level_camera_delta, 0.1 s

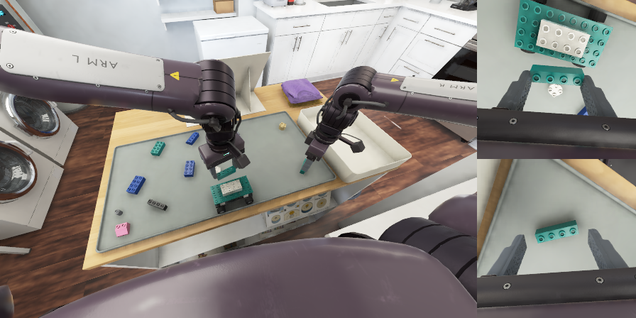R 263 477 339, 0 100 0, -61 0 -79, 78. L -43 420 263, 0 100 0, -86 0 -51, 62. Base. Head -12 54. Camera 540, 0 81 58, 100 0 0

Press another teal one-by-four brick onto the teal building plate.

R500500499500481500500 L509503493499518500490 B500500500
